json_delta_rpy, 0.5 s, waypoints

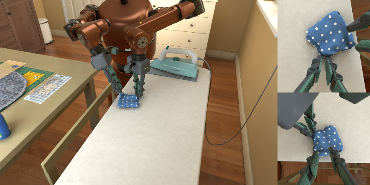R 790 219 769, -2 43 -90, 96 26 10, 30. L 740 305 730, -2 1 -100, -51 -86 0, 13. Camera 1494 565 1302, -77 -27 -59, -33 94 0

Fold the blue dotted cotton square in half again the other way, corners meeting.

{"right": {"rotation": {"roll": 0.0, "pitch": -0.1, "yaw": 0.0}}, "left": {"position": {"x": -0.3, "y": 0.4, "z": -9.3}}}
